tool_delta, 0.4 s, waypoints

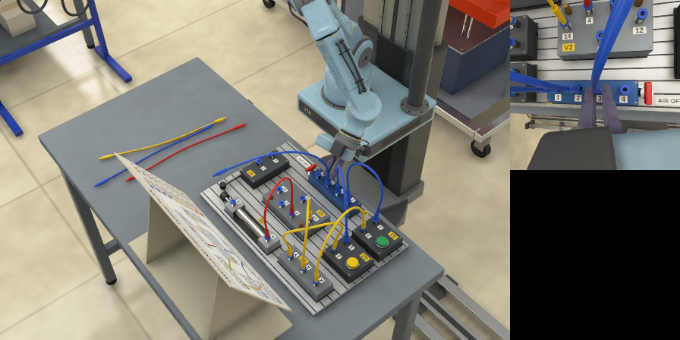R 134 1313 1164, -44 77 -47, -73 0 68, 9. Base. Camera 1398, -4 74 67, 100 5 0

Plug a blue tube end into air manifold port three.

R496500506500500500491 B500500500
